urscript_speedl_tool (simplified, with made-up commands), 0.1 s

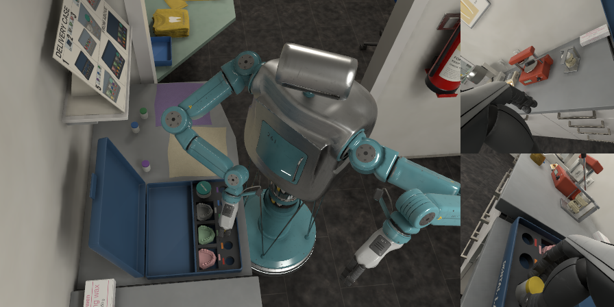R 43 1404 579, -1 100 0, -34 0 -94, 22, tips 15 26 125, 21 62 126, 4 64 126. L 364 1035 339, 0 100 0, 71 0 71, 96, tips 15 12 123, 21 -106 124, 4 -106 125. Base. Camera 1454, 3 84 54, 100 -4 0

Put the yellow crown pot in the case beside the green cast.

right: speedl(in_tool([0.001, 0.000, 0.013, 0.00, 0.00, 0.00]), a=5)
right: rq_move(237)
right: set_thumb([0.000, 0.000, 0.000])
right: set_index([0.000, 0.000, 0.000])
right: set_middle([0.000, 0.000, 0.000])
left: speedl(in_tool([0.000, 0.000, 0.000, 0.00, 0.00, 0.00]), a=5)
left: rq_move(0)
left: set_thumb([0.000, 0.000, 0.000])
left: set_index([0.000, 0.000, 0.000])
left: set_middle([0.000, 0.000, 0.000])
set_base([0.000, 0.000, 0.00])
